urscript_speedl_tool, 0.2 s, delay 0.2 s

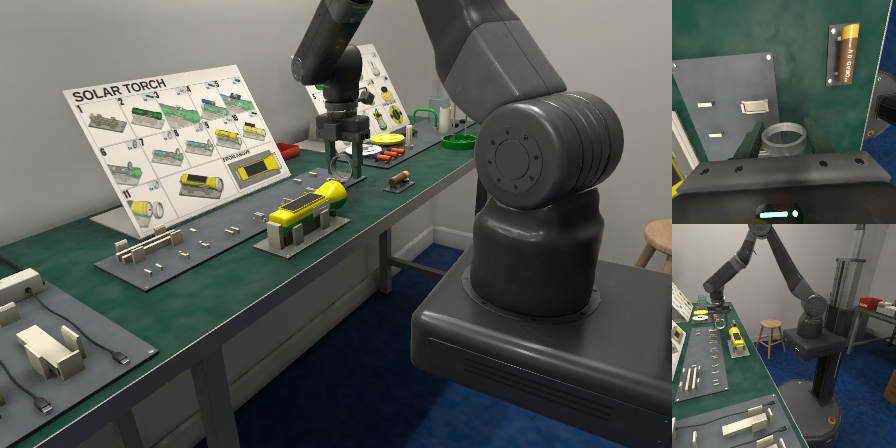R 2 319 992, 0 100 0, 80 0 -59, 57. Base. Camera 370, -2 41 91, 100 5 0

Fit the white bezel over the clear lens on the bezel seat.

speedl(in_tool([-0.119, 0.094, 0.017, 0.00, 0.00, 0.00]), a=5)
rq_move(146)
set_base([0.000, 0.000, 0.00])
